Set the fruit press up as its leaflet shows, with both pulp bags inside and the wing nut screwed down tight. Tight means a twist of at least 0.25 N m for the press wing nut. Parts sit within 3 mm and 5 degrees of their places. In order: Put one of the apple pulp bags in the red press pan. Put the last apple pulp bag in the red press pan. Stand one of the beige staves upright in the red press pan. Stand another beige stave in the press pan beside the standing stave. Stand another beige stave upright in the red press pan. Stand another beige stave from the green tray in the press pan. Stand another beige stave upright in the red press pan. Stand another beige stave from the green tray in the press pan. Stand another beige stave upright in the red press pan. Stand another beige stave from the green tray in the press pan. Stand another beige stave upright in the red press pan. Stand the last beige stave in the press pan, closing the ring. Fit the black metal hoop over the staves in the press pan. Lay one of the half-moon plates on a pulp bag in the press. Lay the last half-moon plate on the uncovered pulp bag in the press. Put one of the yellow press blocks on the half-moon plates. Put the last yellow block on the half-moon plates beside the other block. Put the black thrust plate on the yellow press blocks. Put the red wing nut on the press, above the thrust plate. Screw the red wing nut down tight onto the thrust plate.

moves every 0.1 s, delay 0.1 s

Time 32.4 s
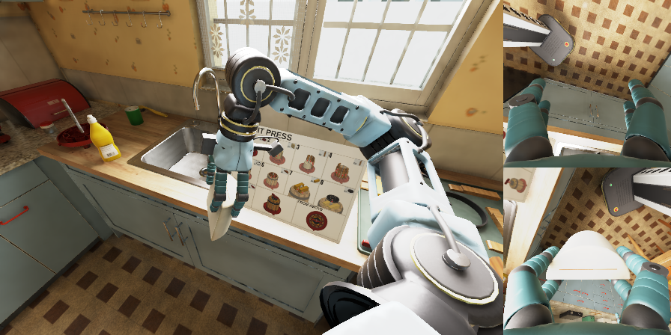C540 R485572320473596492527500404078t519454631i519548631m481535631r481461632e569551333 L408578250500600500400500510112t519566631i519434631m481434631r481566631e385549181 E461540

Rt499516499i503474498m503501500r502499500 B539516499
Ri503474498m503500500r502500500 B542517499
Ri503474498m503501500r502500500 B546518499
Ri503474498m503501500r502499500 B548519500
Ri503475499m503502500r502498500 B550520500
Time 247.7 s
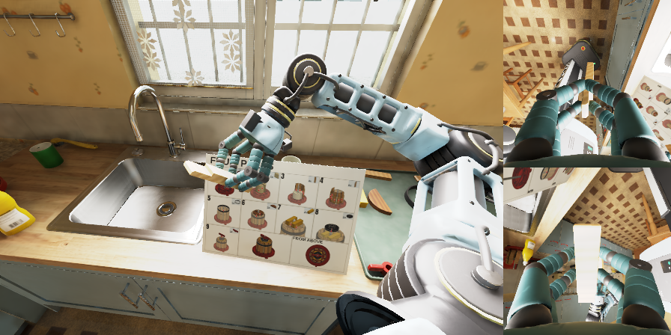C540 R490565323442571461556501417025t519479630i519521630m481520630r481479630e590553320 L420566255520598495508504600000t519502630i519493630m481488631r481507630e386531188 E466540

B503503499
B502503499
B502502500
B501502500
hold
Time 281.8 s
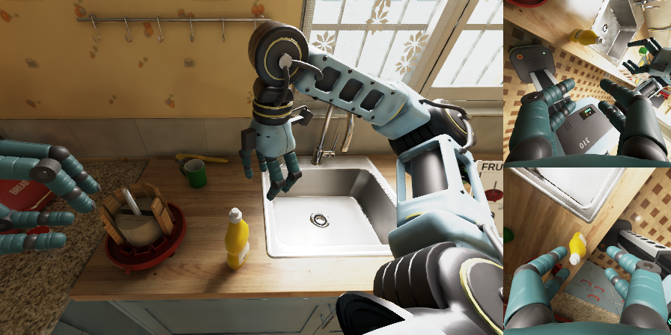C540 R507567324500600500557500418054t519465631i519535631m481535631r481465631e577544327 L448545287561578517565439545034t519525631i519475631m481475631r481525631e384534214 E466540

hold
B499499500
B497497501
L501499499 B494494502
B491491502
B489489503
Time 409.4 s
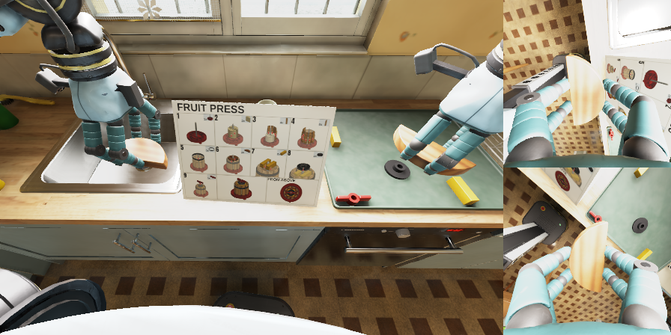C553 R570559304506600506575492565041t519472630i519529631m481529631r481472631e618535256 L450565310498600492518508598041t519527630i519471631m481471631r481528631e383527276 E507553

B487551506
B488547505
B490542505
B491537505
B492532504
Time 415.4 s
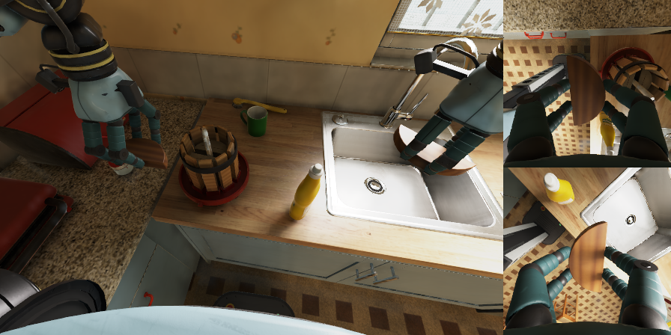C553 R570559304506600506575492565041t519472630i519529630m481528631r481472631e621535256 L449565310498600492518508598041t519528631i519471631m481472631r481529631e386527277 E507553

Li501538482m501537483r501463484
Li501538482m501537483r501463484
L500499500i501538482m501537483r501463484
L503499505i501538482m501537483r501463484
L507500514501501500500i501538482m501537483r501463484
L515500531i501538482m501537483r501463484
Ri501462482m501463482r501537484 L523501548502502499500i501538482m501537483r501463484
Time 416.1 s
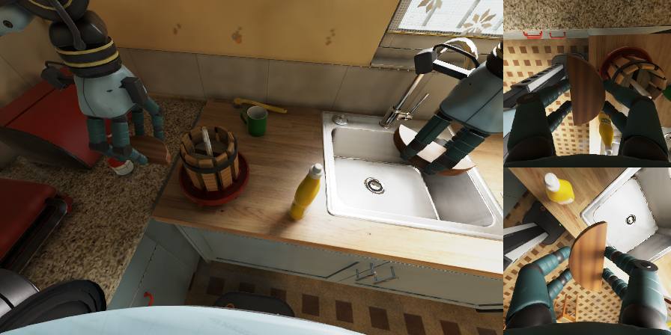C553 R570559304506600506575492565041t519472630i519529630m481528631r481472631e621535256 L451565313498600492519508598041t519528631i519471631m481472631r481529631e387526278 E507553

Ri501462482m501463482r501537484 L530506562503503499500i501538482m501537483r501463484
Ri501462482m501463482r501537484 L534512570504504499500i501538482m501537483r501463484e545489540
Ri501462483m501463483r501537485 L535523572505504499500i501538482m501537483r501463484e547496540
Ri501462483m501463483r501537485 L534533570505504499500i501538482m501537483r501463484e547503538
Ri501462482m501463482r501537484 L532541566505504498500i501538482m501537483r501463484e546512536
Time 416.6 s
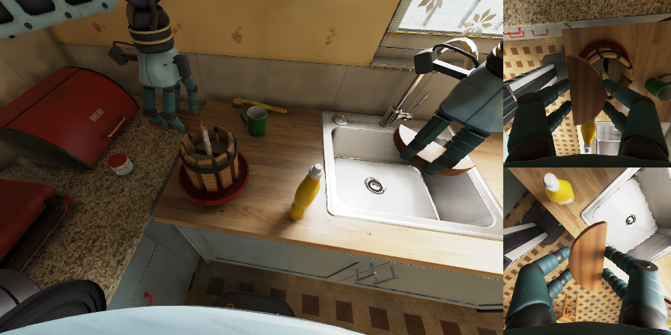C553 R570559304506600506575492565041t519472630i519529630m481528630r481472631e621535256 L462569338499600494523506597041t519528631i519471631m481472631r481529631e401522292 E507553

Ri501462482m501463482r501537484 L528545559505504498500i501538482m501537483r501463484
Ri501462482m501463482r501537484 L521545542505503499500i501538482m501537483r501463484
Ri501463482m501463482r501537484 L513542522i501538482m501537483r501463484
Ri501463483m501463483r501537485 L504534503i501538482m501537483r501463484
Ri501463483m501463483r501537485 L499525491i501538482m501537483r501463484
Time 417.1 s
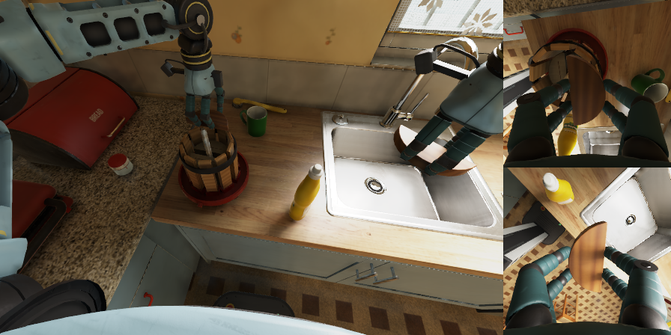C554 R570559303506600506575492565041t519472630i519529630m481528630r481471631e620535256 L472587357499600498527502596041t519528631i519471631m481472631r481529631e416528304 E507553

Ri501463483m501463483r501537485 L497514489502500499500i501538482m501537483r501463484
Ri501463482m501463482r501537484 Li501538482m501537483r501463484
Ri501463482m501463482r502537484 Li501538482m501537483r501463484
Ri501463483m501463483r502537485 Li501538482m501537483r501463484
Ri501463483m502463483r502537485 Li501538482m501537483r501463484
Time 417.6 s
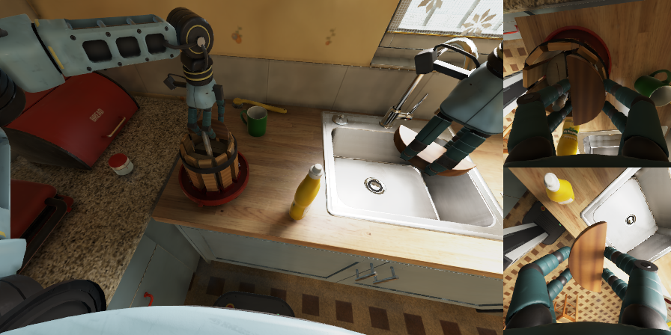C553 R570559304506600506575492565041t519472630i519528630m481528630r481471631e621535256 L472592355500600500527500596041t519528631i519471631m481472631r481529631e414530304 E507553

Ri502463483m502463483r502537484 Li501538482m501537483r501463484
Ri502463483m502463483r502537484 Li501538482m501537483r501463484
Ri502463483m502463483r502537484 Li501538482m501537483r501463484
Ri502463483m502463483r502537484 Li501538482m501537483r501463484
Ri502463483m502463483r502537484 L499500499i501538482m501537483r501463484
Ri502463483m502463483r502537484 Li501538482m501537483r501463484
Ri502463483m502463483r502537484 Li501538482m501537483r501463484
Ri502463483m502463483r502537484 L499499499i501538482m501537483r501463484
Ri502463483m502463483r502537484 L499499499i501538482m501537483r501463484
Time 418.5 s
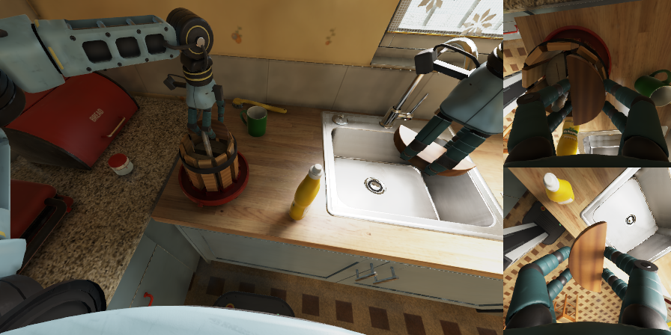C553 R570559304506600506575492565041t519472630i519528630m481528630r481471631e621535256 L471592355500600500527500596041t519528631i519471631m481472631r481529631e414530304 E507553

Ri502463483m502463483r502537484 Li501538482m501537483r501463484
Ri502463483m502463483r502537484 Li501538482m501537483r501463484
Ri502463483m502463483r502537484 Li501538482m501537483r501463484
Ri502463483m502463483r502537484 L499501498i501538483m501537484r501463484
Ri502463483m502463483r502537484 L499502497i501538483m501537484r501463484
Ri502463483m502463483r502537484 L498504495i501538482m501537483r501463484
Rt499523494i502463483m502463483r502537484 L498505496i501538482m501537483r501463484
Ri502463483m502463483r502537484 L498506497i501538482m501537483r501463484
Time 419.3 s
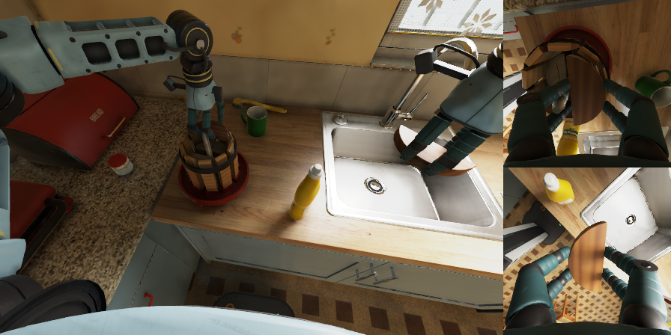C553 R570559304506600506575492565041t519472630i519528630m481528630r481471631e621535256 L471593354500600500527500596041t519528631i519471631m481472631r481529631e414530303 E507553

Ri502463483m502463483r502537484 L499505498i501538483m501537484r501463484
Rt499523493i502463483m502463483r502537484 Li501538483m501537484r501463484
Ri502463483m502463483r502537484 Li501538482m501537483r501463484
Ri502463483m502463483r502537484 Li501538482m501537483r501463484
Ri502463483m502463483r502537484 Li501538482m501537483r501463484
Ri502463483m502463483r502537484 Li501538483m501537484r501463484
Ri502463483m502463483r502537484 Lt500488497i501521494m501520494r501480494
Ri502463483m502463483r502537484 L499498499t500501500i500500499m500500499r500501500
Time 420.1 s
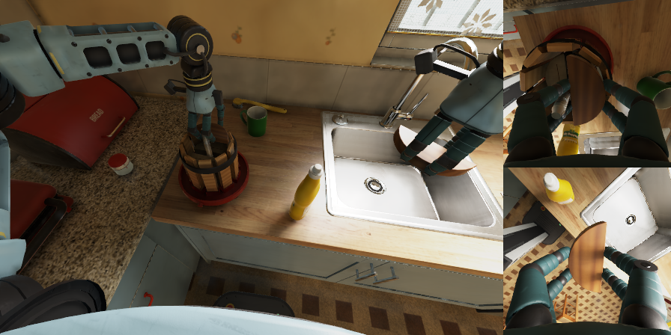C553 R570559304506600506575492565041t519471631i519528630m481528630r481471631e621535256 L471594354500600500527500596041t519528631i519471631m481472631r481529631e413531303 E507553

Ri502463483m502463483r502537484 Lt500502500i500498500m500498500r500502500
Ri502463483m502463483r502537484 Lt500504500i500496500m500496500r500504500
Ri502463483m502463483r502537484 Lt500510500i500490500m500490500r500509500
Ri502463483m502463483r502537484 L500497499t500515500i500486500m500486500r500514500
Ri502463483m502463483r502537484 Lt500510500i500490500m500490500r500510500
Ri502463483m502463483r502537484 L500497499i500495500r500505500
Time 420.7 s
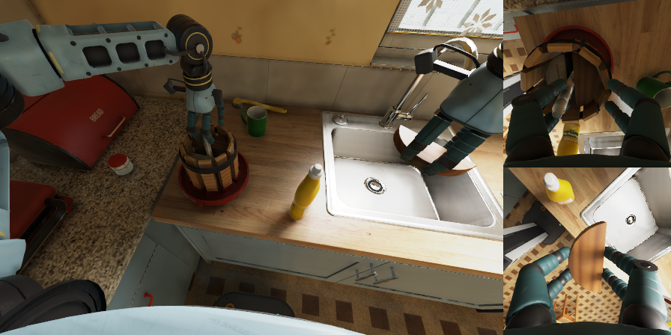C553 R570559304506600506575492565041t519471631i519528630m481528630r481471631e621535256 L471594354500600500527500596061t519539631i519462631m481462631r481538631e413531303 E507553

Ri502463483m502463483r502537484
Ri502463483m502463483r502537484
Ri502463483m502463483r502537484
Ri502463483m502463483r502537484
Ri502463483m502463483r502537484 L499498498
Ri502463483m502463483r502537484 L499492498
Ri502463483m502463483r502537484 L499483498
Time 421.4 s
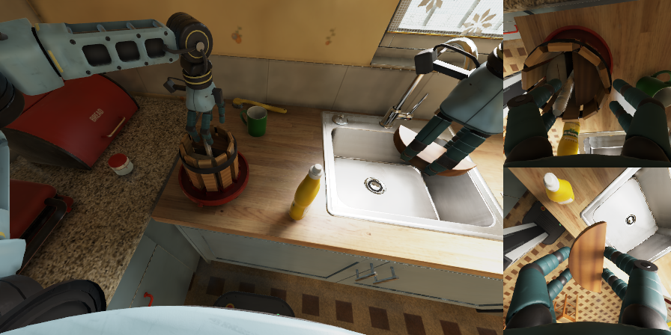C553 R570559304506600506575492565041t519471631i519528630m481528630r481471631e621535256 L471593354500600500527500596070t519543631i519457631m481457631r481543631e413530303 E507553

Ri502463483m502463483r502537484 L497469494
Ri502463483m502463483r502537484 L493459486
Ri502463483m502463483r502537484 L482462467e476484480
Ri502463483m502463483r502537484 L471473448
Ri502463483m502463483r502537484 L463483432
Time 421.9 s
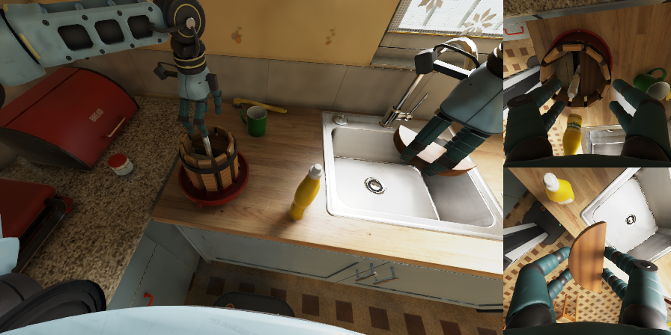C553 R570559304506600506575492565041t519471631i519528630m481528630r481471631e620535256 L469582350500600501527499596070t519543631i519457631m481457631r481543631e410526300 E507553

Ri502463483m502463483r502537484 L459489425
Ri502463483m502463483r502537484 L460493425
Ri502463483m502463483r502537484 L463495431
Ri502463483m502463483r502537484 L472496445
Ri502463483m502463483r502537484 L480497461
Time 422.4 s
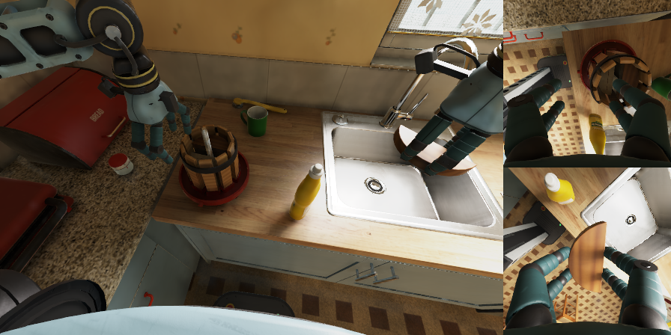C553 R570559304506600506575492565041t519471631i519528630m481528630r481471631e621535256 L455577324501600502527498596070t519543631i519457631m481457631r481543631e389529283 E507553

Ri502463483m502463483r502537484 L489498477
Ri502463483m502463483r502537484
Ri502463483m502463483r502537484 L498500495
Ri502463483m502463483r502537484
Ri502463483m502463483r502537484
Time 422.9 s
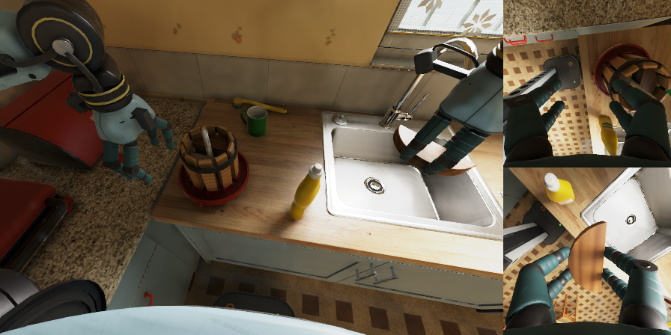C553 R570559304506600506575492565041t519471631i519528630m481528630r481471631e621535256 L450576314500600500527499596070t519543631i519457631m481457631r481543631e384533276 E507553

Ri502463483m502463483r502537484
Ri502463483m502463483r502537484 B501503501
Ri502463483m502463483r502537484 B503512503
Ri502463483m502463483r502537484 B504520505
Ri502463483m502463483r502537484 B504519505
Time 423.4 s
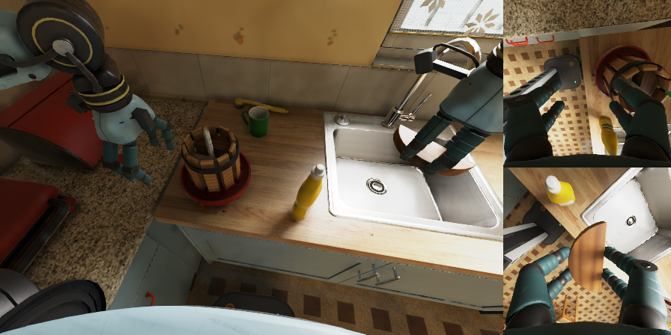C553 R570559304505600506575492565041t519471631i519528630m481528630r481471631e620535256 L449576314499600500527500596070t519543631i519457631m481457631r481543631e383533277 E507553

Ri502463483m502463483r502537484
Ri502463483m502463483r502537484
Ri502463483m502463483r502537484
Ri502463483m502463483r502537484
Ri502463483m502463483r502537484
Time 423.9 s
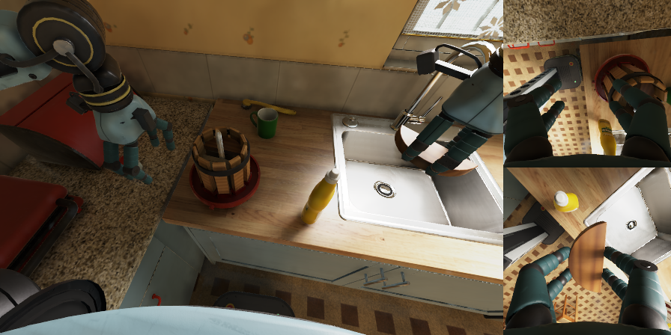C553 R571559304506600506575492565041t519471631i519528630m481528630r481471631e622535255 L450576313500600500527500596070t519543631i519457631m481457631r481543631e385532276 E507553

Ri502463483m502463483r502537484
Ri502463483m502463483r502537484
Ri502463483m502463483r502537484
Ri502463483m502463483r502537484
Ri502463483m502463483r502537484
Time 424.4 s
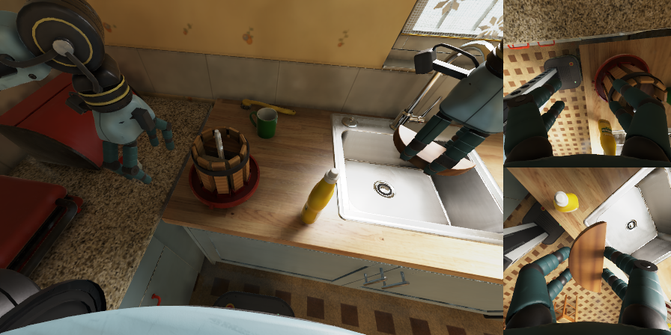C553 R570559304506600506575492565041t519471631i519528630m481528630r481471631e621535256 L450577314500600500527500596070t519543631i519457631m481457631r481543631e384533276 E507553

Ri502463483m502463483r502537484
Ri502463483m502463483r502537484
Ri502463483m502463483r502537484
Ri502463483m502463483r502537484
R495501500500499500500i502463483m502463483r502537484
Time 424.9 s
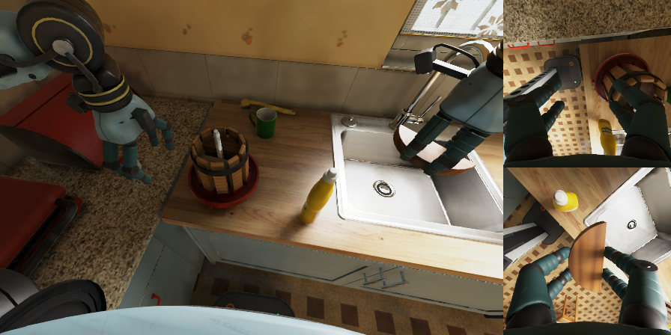C553 R570559304506600506575492565041t519471631i519528630m481528630r481471631e621535256 L449576314500600500527500596070t519543631i519457631m481457631r481543631e384533276 E507553

R488503502500498500500i502463483m502463483r502537484
R472507506499495500500i502463483m502463483r502537484e489489518
R454511511499492500500i502463483m502463483r502537484e480485530
R438516515499489501500i502463483m502463483r502537484e469484542
R426519518498487501500i502463483m502463483r502537484e460488551
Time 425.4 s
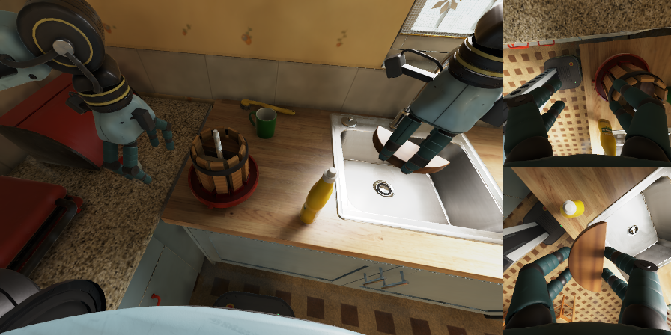C553 R560561307506600505571492570041t519471631i519528630m481528630r481471631e617533261 L449576314500600500527500596070t519543631i519457631m481457631r481543631e383533276 E507553

R419521519498486501500i502463483m502464483r502537484e452491555
R416522520498485502500i502463483m502464483r502537484e444494554
R416523520499485502500i502463483m502463483r502537484
R416523519499484502500i502463483m502464483r502537484
R416523519499485502500i502463483m502464483r502537484
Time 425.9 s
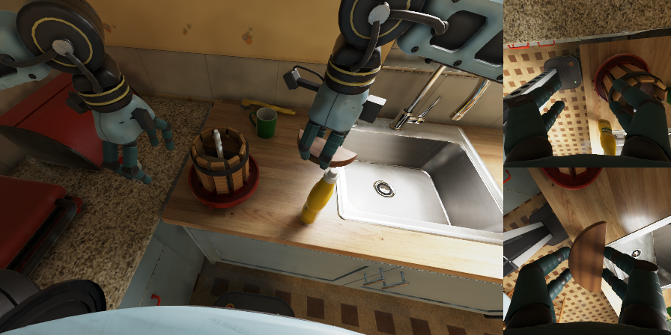C553 R529570315505600502557495582041t519471631i519528630m481528630r481471631e599528282 L450576314500600500527500596070t519543631i519457631m481457631r481543631e384532276 E507553

R416523519499485503500i502463483m502464483r502537484
R415523520500485503500i502463483m502464483r502537484
R416523520500484503500i502463483m502464483r502537484
R417523519500485503500i502463483m502464483r502537484
R421522519500485503500i502463483m502464483r502537484
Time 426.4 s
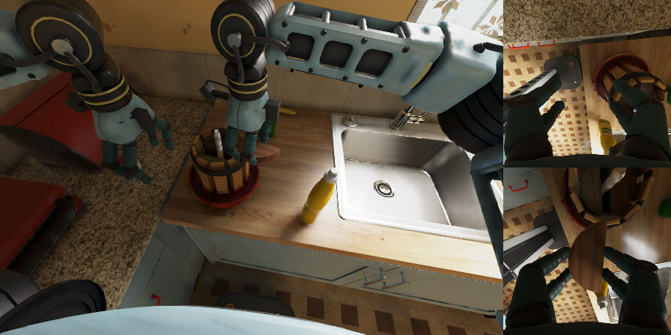C553 R496579323503600500539499592041t519471631i519528630m481528630r481471631e569531295 L450576313500600500527500596070t519543631i519457631m481457631r481543631e384532276 E507553

R435523519500488503500i502463483m502464483r502537483
R454524521501491502500i502463483m502464483r502537483
R475524521i502463483m502464483r502537483
R491521520502497501500i502463483m502464483r502537483
R500515515i502463483m502464483r502537483
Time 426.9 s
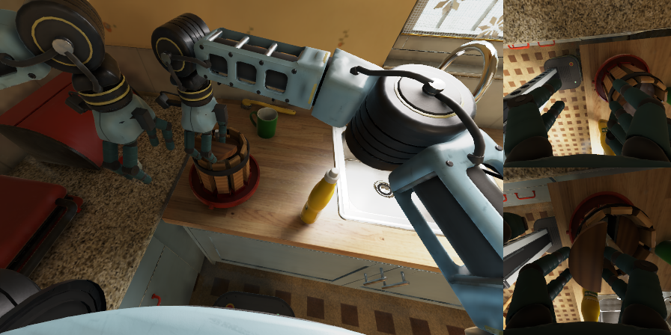C553 R475588332501600499526501597041t519471631i519528630m481528630r481471631e543538295 L450576313500600500527500596070t519543631i519457631m481457631r481543631e385532276 E507553

Ri502463483m502464483r502537483
R502503503i502463483m502464483r502537483
Ri502463483m502464483r502537483
Ri502463483m502464483r502537483
Ri502463483m502464483r502537483
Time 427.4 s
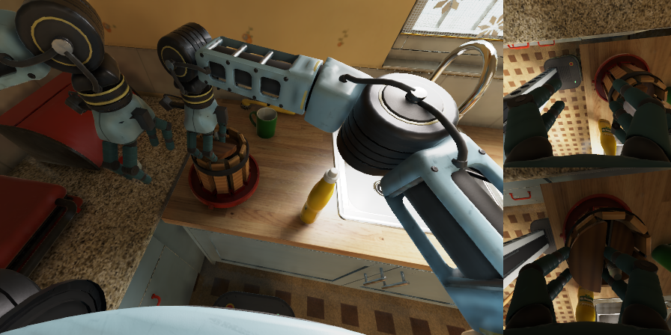C553 R475591335501600500525500597041t519471631i519528630m481528630r481471631e540540295 L450576313500600500527500596070t519543631i519457631m481457631r481543631e384532276 E507553

Ri502463483m502464483r502537483
Ri502463483m502464483r502537483
R501500499i502463483m502464483r502537483
R502502500i502463483m502464483r502537483
R504503501500499501500i502463483m502464483r502537483
R504505501i502463483m502464483r502537483
R504506500i502463483m502464483r502537483
R503506499i502463483m502464483r502537483
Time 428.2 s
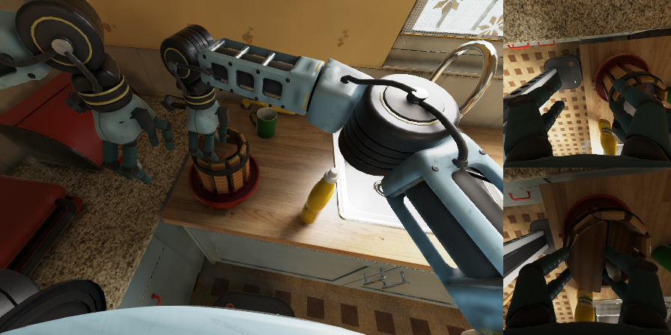C553 R475592335500600500525500597041t519471631i519528630m481528630r481471631e541540295 L450576314500600500527500596070t519543631i519457631m481457631r481543631e384532276 E507553

Ri502463483m502464483r502537483
Ri502463483m502464483r502537483
Ri502463483m502464483r502537483
Ri502463483m502464483r502537483
R501500499t500524493i502463484m502464484r502537484
Ri502463484m502464484r502537484
Rt500512497i501480494m501480494r501520494
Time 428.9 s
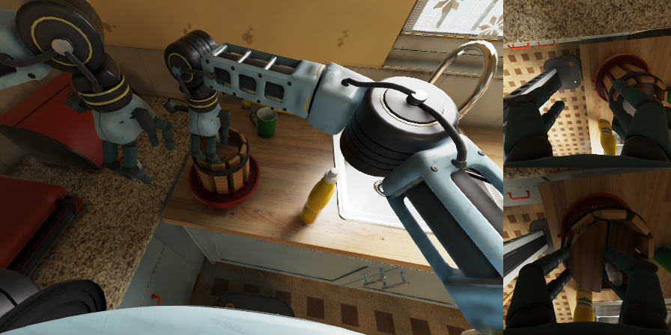C553 R476594336500600500524500597041t519471631i519528630m481528630r481471631e542541296 L450576313500600500527500596070t519543631i519457631m481457631r481543631e384532276 E507553

R501499498t499500500i500499500m500500499r500500499
Rt500498500i500502500m500502500r500498500
Rt500496500i500504500m500504500r500496500
R501498499t500490500i500510500m500510500r500490500
R501497499t500486500i500514500m500514500r500486500
R501496498t500491500i500510501m500511501r500490500
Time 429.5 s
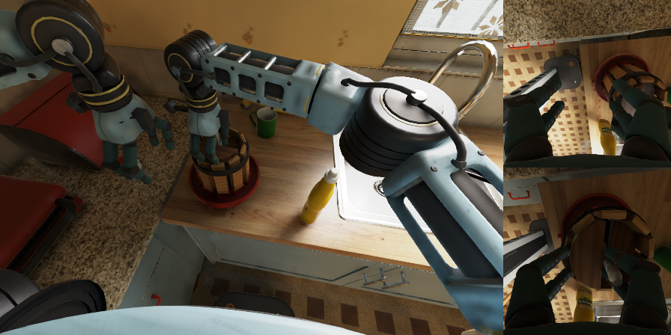C553 R476594336500600500524500597051t519466631i519533630m481533630r481466631e542541296 L450576313500600500527500596070t519543631i519457631m481457631r481543631e384532276 E507553

Rm500506501r500495500
hold
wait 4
R503499499
hold
hold
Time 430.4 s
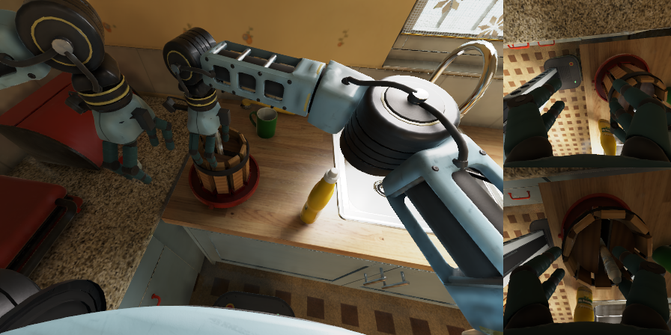C553 R476593335500600500524500597070t519457631i519543631m481544631r481457631e542541296 L450576313500600500527500596070t519543631i519457631m481457631r481543631e384532276 E507553

hold
hold
R501491498 L501491498
R501481498 L501480498
R501463498 L501461499
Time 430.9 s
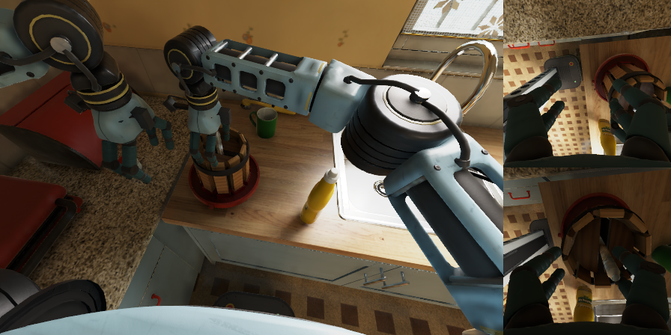C553 R476592336500600500524500597070t519457631i519543631m481544631r481457631e542540296 L450575313500600500527500596070t519543631i519457631m481457631r481543631e384532276 E507553

R504450497 L502449498
R516444492 L505451498
R532447485 L507463497
R554462478 L507478498
R571479472e579487502
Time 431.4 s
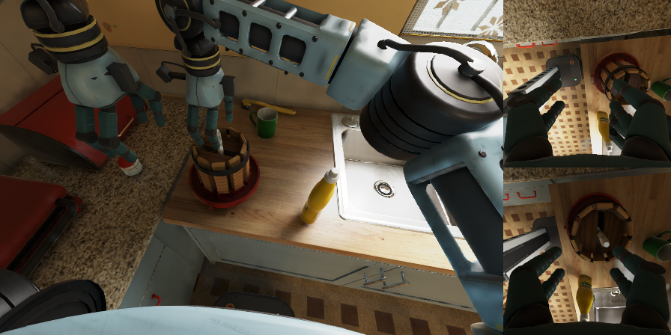C553 R482573333499600501524500597070t519457631i519543631m481544631r481457631e546532295 L451559313500600500527500596070t519543631i519457631m481457631r481543631e387527277 E507553

R583492467
R587497464
R588499462 L501499498
R587500462
R588501462
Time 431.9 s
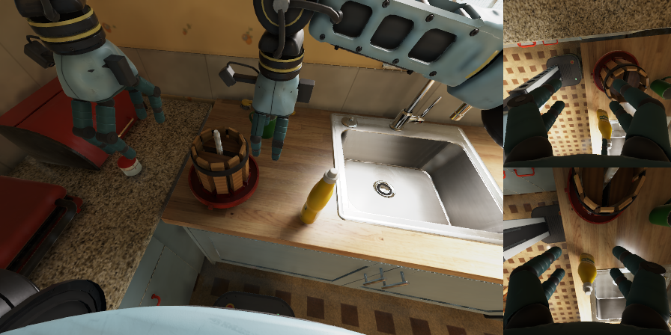C553 R513570321498600502524499597070t519457631i519543631m481544631r481457631e579530292 L451557313500600500527500596070t519543631i519457631m481457631r481543631e387526278 E507553

R588501463
R588501463498500498500e570513446
R587501463e563513439
R583500465e555514435
R577500467e544515436
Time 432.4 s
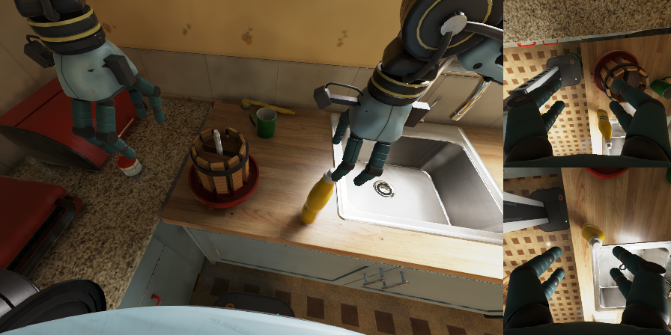C553 R547570308499600502524499597070t519457631i519543631m481544631r481457631e610535274 L451557313500600500527500596070t519543631i519457631m481457631r481543631e387526278 E507553

R561500473
R544501480
R525501488
R512501494
hold
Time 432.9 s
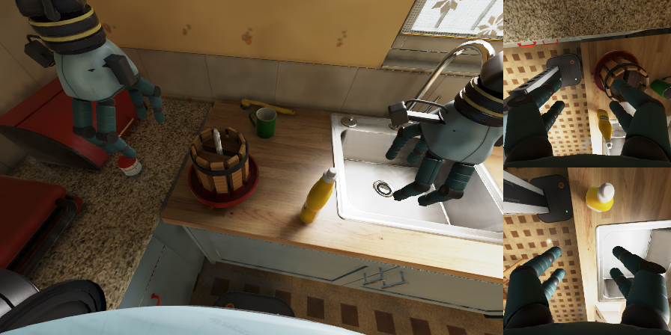C553 R567570299499600501524499597070t519457631i519543631m481544631r481457631e623540254 L451557314500600500527500596070t519543631i519457631m481457631r481543631e387526278 E507553

hold
hold
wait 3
R499500499
hold
hold
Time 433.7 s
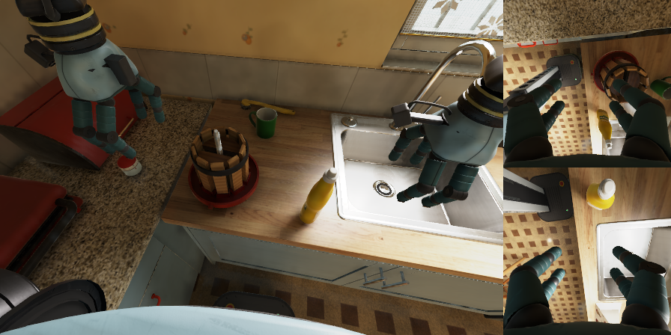C553 R568570299500600500524500597070t519457631i519543631m481544631r481457631e623540253 L451557314500600500527500596070t519543631i519457631m481457631r481543631e387526278 E507553

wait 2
B500498500
B500495499
B501491499
B501487498
R502500499 B501483498
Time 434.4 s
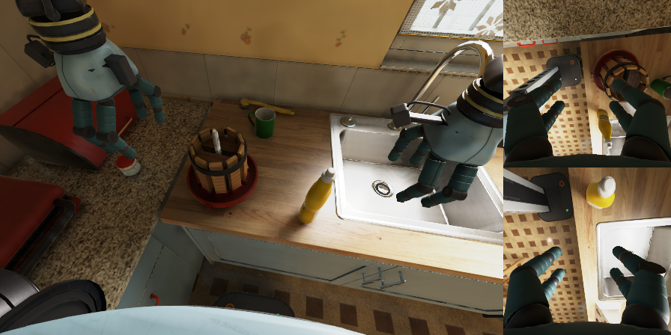C553 R568570299500600500524500597070t519457631i519543631m481544631r481457631e624540253 L451557314500600500527500596070t519543631i519457631m481457631r481543631e388526278 E507553

B501479497
B501475496
B501472496
B501468496
B502465495
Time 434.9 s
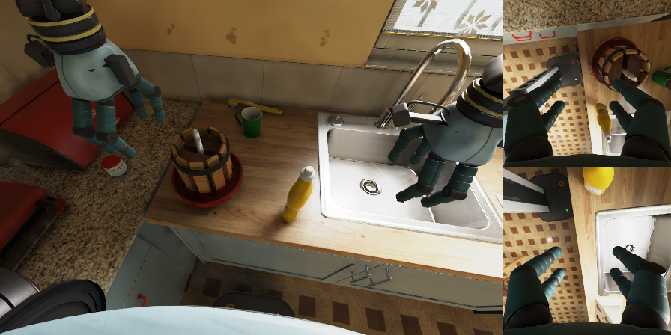C553 R568570299500600500524500597070t519457631i519543631m481544631r481457631e623540253 L451557314500600500527500596070t519543631i519457631m481457631r481543631e388526278 E507553

B502461494
B502458494
B502455494
B503452494
B503449493
